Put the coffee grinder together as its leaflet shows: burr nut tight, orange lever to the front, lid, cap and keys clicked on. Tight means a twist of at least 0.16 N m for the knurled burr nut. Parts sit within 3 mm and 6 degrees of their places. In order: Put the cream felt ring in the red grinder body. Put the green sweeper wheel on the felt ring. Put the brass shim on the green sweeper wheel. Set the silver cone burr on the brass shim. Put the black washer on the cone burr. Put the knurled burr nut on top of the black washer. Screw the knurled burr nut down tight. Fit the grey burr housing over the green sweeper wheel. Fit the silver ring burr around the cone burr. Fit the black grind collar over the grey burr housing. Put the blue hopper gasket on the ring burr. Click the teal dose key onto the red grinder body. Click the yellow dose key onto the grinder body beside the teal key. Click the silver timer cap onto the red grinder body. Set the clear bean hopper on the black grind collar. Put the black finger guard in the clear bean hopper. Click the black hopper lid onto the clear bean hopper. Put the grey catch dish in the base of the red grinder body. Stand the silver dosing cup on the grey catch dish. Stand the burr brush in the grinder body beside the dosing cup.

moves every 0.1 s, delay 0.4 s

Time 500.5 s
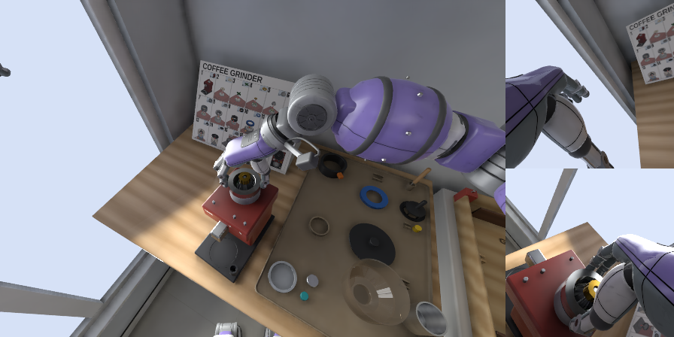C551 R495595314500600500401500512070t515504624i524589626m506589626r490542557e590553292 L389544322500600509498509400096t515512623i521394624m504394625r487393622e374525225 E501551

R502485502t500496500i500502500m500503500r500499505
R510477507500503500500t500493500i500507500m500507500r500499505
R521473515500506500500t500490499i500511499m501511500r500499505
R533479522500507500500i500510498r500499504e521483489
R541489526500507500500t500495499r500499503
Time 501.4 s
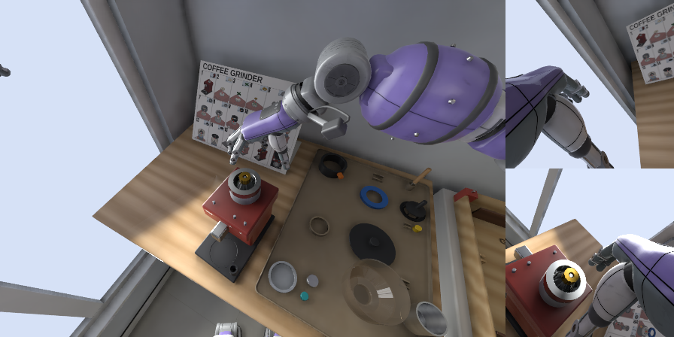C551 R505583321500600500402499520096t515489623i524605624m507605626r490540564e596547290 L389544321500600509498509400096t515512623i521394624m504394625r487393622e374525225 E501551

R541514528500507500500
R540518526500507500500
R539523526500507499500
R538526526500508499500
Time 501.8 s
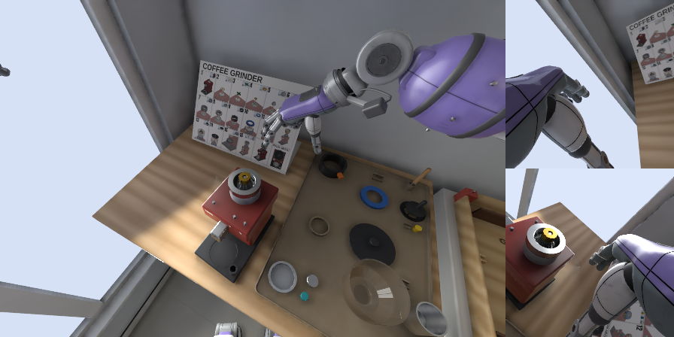C551 R524584333500600500405500530096t515488623i524606624m507606626r490540566e604545283 L389544321500600509498509400096t515512623i521394624m504394625r487393622e374525225 E501551

R537530526500508500500e501506496
R536533525501508500500
R535534523501507499500
R535536520500507499500
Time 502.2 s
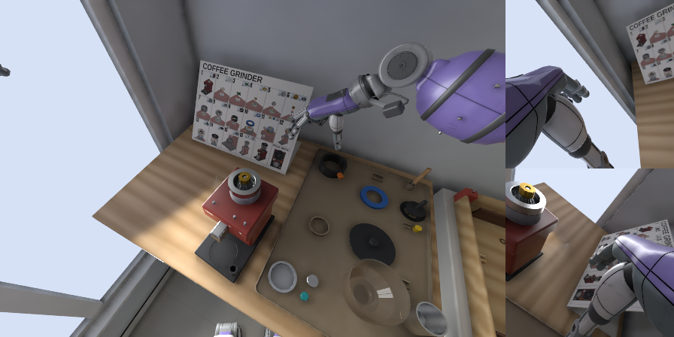C551 R543593346500600500409500541096t515488623i524606624m507606626r490540566e607549278 L389544321500600509498509400096t515512623i521394624m504394625r487393622e374525225 E501551

R533535520500507500500
R532535519501507500500
R529535518501506499500
R524534516501506499500
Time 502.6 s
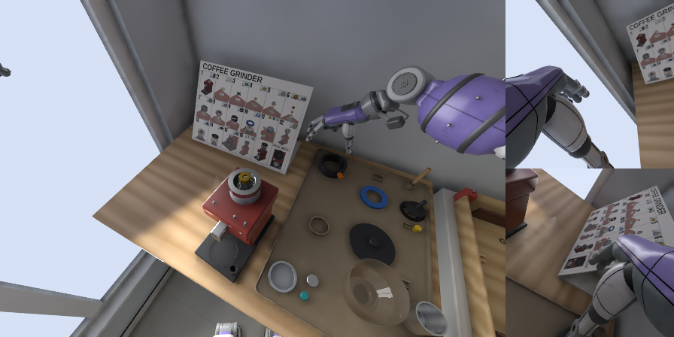C551 R559608356500600500414500551096t515488623i524606624m507606626r490540566e606553278 L389544322500600509498509400096t515512623i521394624m504394625r487393622e374525225 E501551

R513529510
R504521504500502500500
R500512502
R500505501
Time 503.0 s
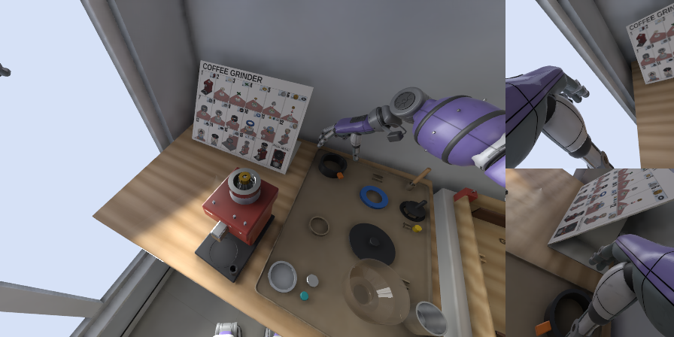C551 R570621363500600500418500557096t515488623i524606624m507606626r490540566e602558280 L389544322500600509498509400096t515512623i521394624m504394625r487393622e374525225 E501551

R500501500501500499500
hold
hold
R500502500500502500500
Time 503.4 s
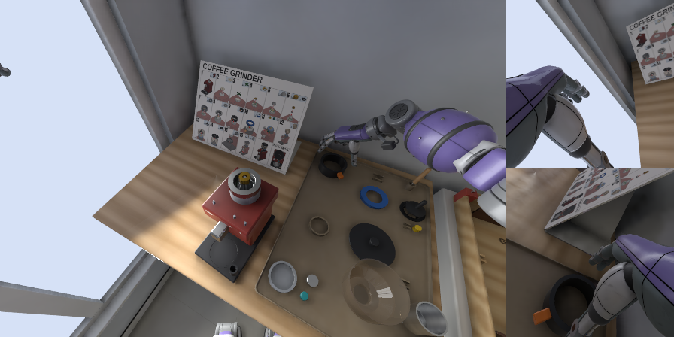C551 R572629365499600500420500560096t515488623i524606624m507606626r490540566e598562282 L389544322500600509498509400096t515512623i521394624m504394625r487393622e374525225 E501551

R501506501500505500500
R501510501500508500500
R501513501500509500500
R501516500500507500500e499503499
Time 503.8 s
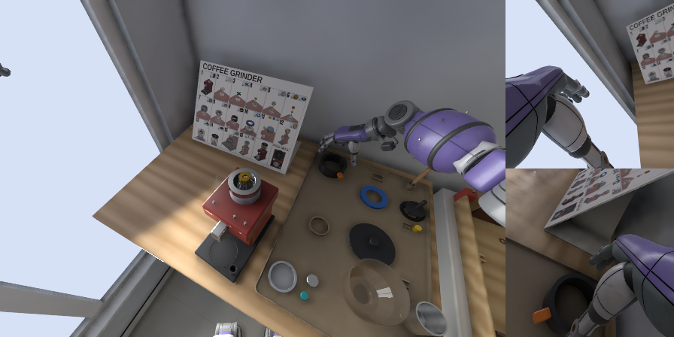C551 R572629365500600501421500561096t515488623i524606624m507606626r490540566e598562282 L389544322500600509498509400096t515512623i521394624m504394625r487393622e374525225 E501551

R500519500500504500500
R500516501
R500514501t500504501i500493501m500497499
R500506502t500510501i500488501m500492499
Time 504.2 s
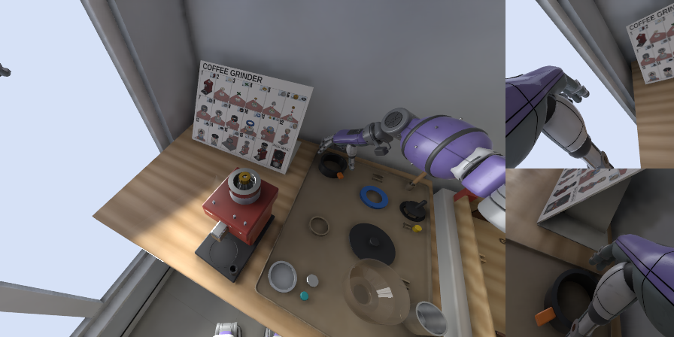C551 R572634365500600500427500569096t515488623i524606624m507606626r490540566e598564281 L389544322500600509498509400096t515512623i521394624m504394625r487393622e374525225 E501551

R500502501500501500500t500514501i500486501m500488500
R500501500500500500500t500502501i500500501m500487500
R500501500t501511505i499495502m500498501
Rt501519506i499489502m500495501r500500497
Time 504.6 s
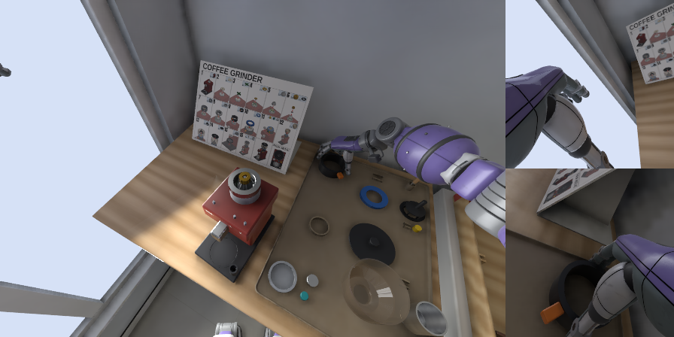C551 R573640366500600500429500570096t515490623i524599625m507602625r490540566e595567282 L389544322500600509498509400096t515512623i521394624m504394625r487393622e374525225 E501551

R501500500t500527504i499485501m500492500
Rt500524503m500490500r500500497
Rt500521503i499485502r500500497
R500500500m500489500
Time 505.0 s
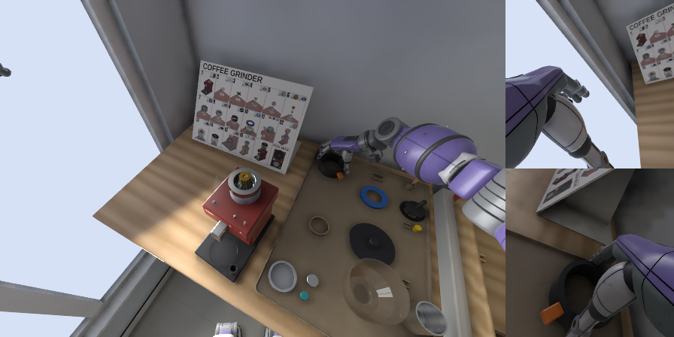C551 R573640366500600500429500570093t515491624i524599626m507599625r490540566e595567282 L389544322500600509498509400096t515512623i521394624m504394625r487393622e374525225 E501551

Rr500500497
hold
Rr500501497
hold
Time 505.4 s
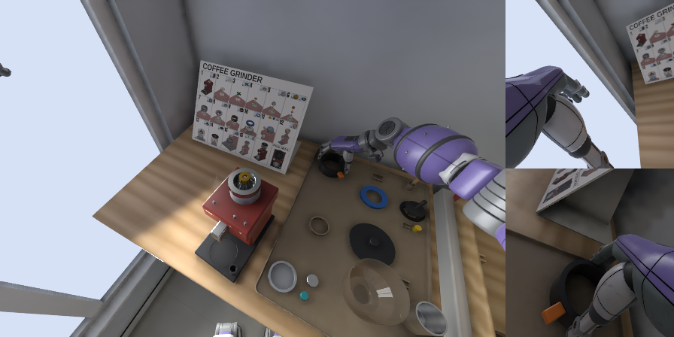C551 R573640366500600500429500570088t514495625i524598625m507598625r490541561e595567282 L389544322500600509498509400096t515512623i521394624m504394625r487393622e374525225 E501551

R500501499
Rr500501498
hold
hold
R500491500
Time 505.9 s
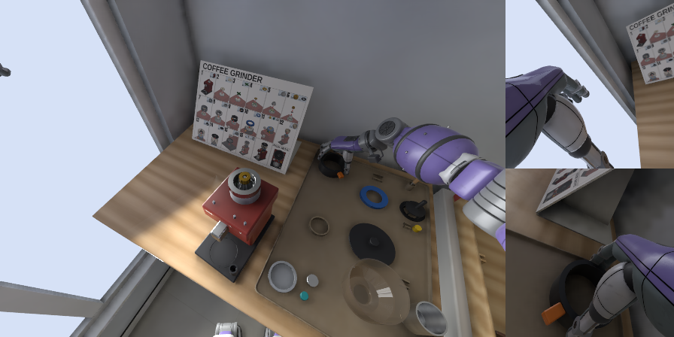C551 R573640366500600500429500570088t514494625i524598625m507598625r490541558e595567282 L389544322500600509498509400096t515512623i521394624m504394625r487393622e374525225 E501551

R500481501
R500472502t502520503i498486501m500490500r500501500
R500472501
R500482500
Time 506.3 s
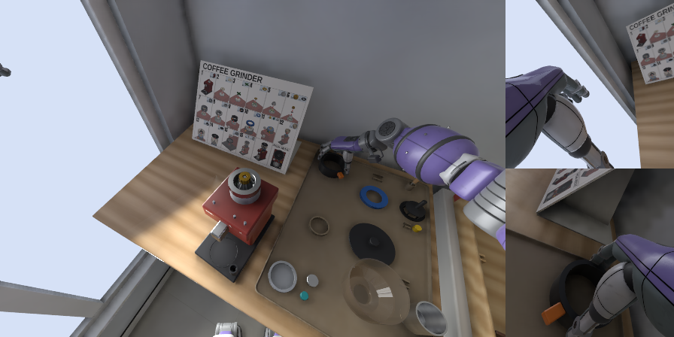C551 R573640366500600500429500570088t514494625i524598625m507598625r490542556e595567282 L389544322500600509498509400096t515512623i521394624m504394625r487393622e374525225 E501551

R500493500
hold
hold
B499499500
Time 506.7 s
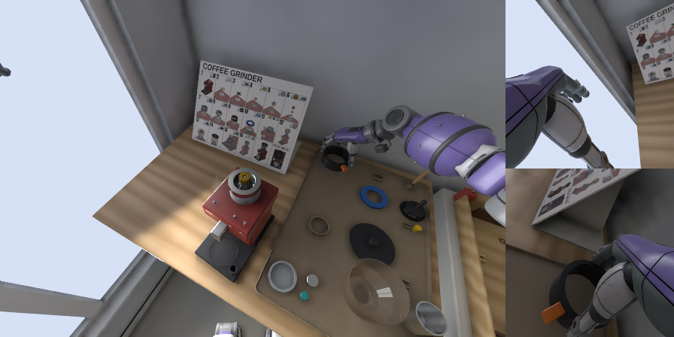C551 R573630366500600500429500570088t515494625i524598625m507598625r490543556e599562281 L389544322500600509498509400096t515512623i521394624m504394625r487393622e374525225 E501551

B493496500
B483489500
B470481499
Rt500519503 B461474499
B453469499
